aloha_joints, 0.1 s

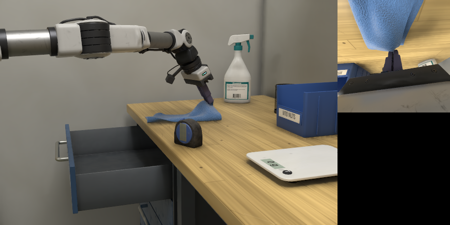R joints -1 92 -98 42 -100 64 -145, 996 268 243, 47 7 -88, -20 98 -3, 2. Torso joints 640. Camera 514 -952 476, 26 94 -21, 96 -27 -2
[-0.012, 1.613, -1.703, 0.726, -1.745, 1.110, -2.537, 0.02, 0.640]

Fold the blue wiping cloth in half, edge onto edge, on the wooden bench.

[-0.034, 1.597, -1.711, 0.709, -1.754, 1.096, -2.526, 0.01, 0.640]
